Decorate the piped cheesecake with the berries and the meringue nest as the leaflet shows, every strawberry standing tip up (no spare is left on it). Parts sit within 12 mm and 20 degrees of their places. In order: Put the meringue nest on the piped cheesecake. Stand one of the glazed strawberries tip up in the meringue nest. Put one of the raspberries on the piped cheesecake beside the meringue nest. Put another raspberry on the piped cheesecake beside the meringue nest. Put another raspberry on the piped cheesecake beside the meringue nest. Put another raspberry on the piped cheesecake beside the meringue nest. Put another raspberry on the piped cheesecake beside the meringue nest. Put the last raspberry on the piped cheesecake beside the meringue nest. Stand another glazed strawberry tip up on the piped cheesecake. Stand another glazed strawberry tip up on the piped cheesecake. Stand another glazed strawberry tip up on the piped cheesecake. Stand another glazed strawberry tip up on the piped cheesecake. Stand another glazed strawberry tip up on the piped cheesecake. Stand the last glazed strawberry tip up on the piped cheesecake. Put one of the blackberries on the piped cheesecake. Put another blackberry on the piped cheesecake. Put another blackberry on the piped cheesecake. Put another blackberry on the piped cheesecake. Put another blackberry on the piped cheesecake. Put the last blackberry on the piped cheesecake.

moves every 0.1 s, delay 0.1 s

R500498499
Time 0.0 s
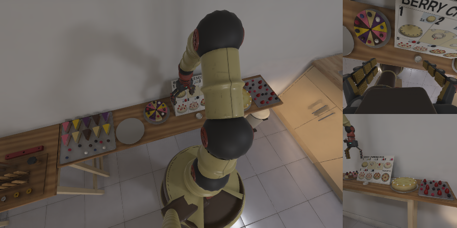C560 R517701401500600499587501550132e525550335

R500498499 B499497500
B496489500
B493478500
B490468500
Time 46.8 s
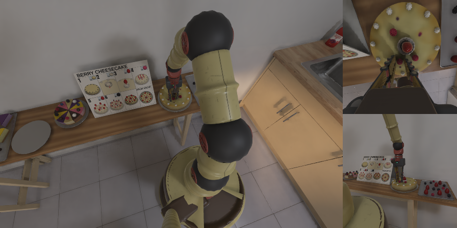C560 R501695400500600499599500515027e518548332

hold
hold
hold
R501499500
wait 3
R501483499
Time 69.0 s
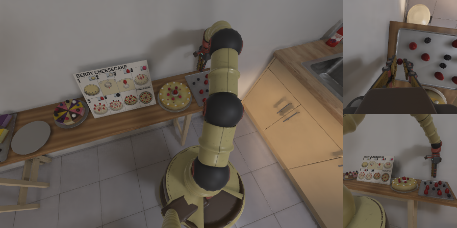C560 R552692465497600509545510411020e543576365

R501488499499506500500
R500495500
R500499499500501500500
hold
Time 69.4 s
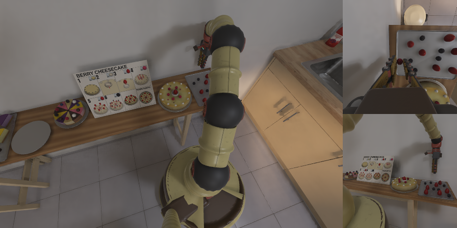C560 R552685466498600509537509407020e543573364

hold
hold
hold
R492492489499501500500
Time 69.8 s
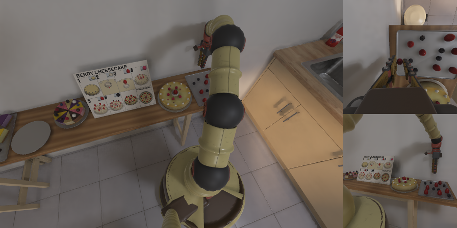C560 R552685466498600509536510407020e542573363

R483486478499502500500
R475483467499503500500
R471486460498504500500
R470488458497504500500
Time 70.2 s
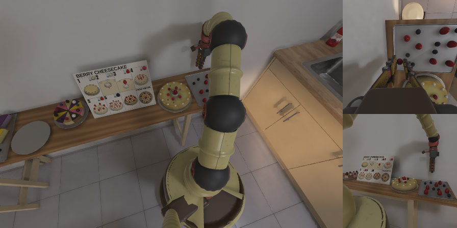C560 R546681458498600509534509406020e539566357

R469490459497504500500
R469491459496504500500
R469493458497504500500
R469496457497504500500
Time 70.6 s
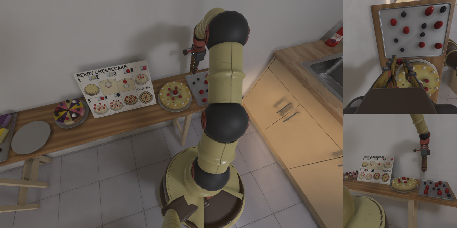C560 R534677442499600506528506404020e533555347

R469500456497505500500
R468507458497504501500
R470514462497504501500
R479524473
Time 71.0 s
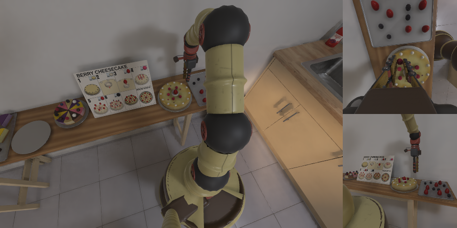C560 R521678425500600503522503403020e528548337

R488530485
R495531494
R498527497
R500517498
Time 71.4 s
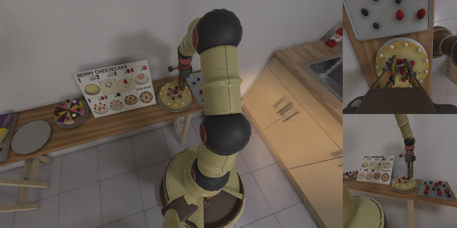C560 R515690417500600500520501402020e525551339

R501510498501501500515
R501503498500501500507
R501500498500500500500
R500499499
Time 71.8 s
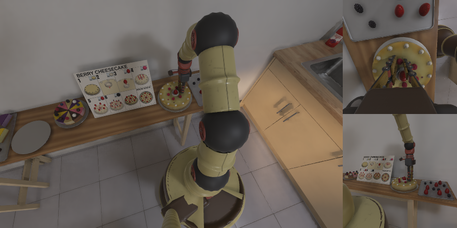C560 R515696417499600501519501402020e525554341

hold
hold
hold
hold
R501488498
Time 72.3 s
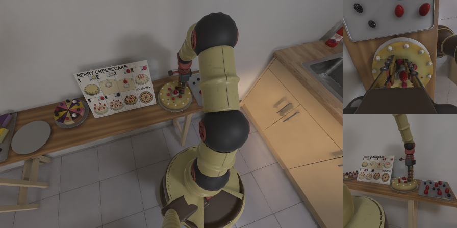C560 R515696417499600501520501402027e525554341

R501478498500500500514
R502466499500499500500
R503462498500497500500
R509463500500492500500
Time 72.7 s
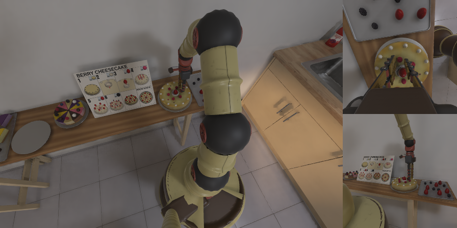C560 R516688417499600501520501402027e525550337

R517473501500486499500
R527492505500483499500
R534509508499482500500
R537518507499481500500
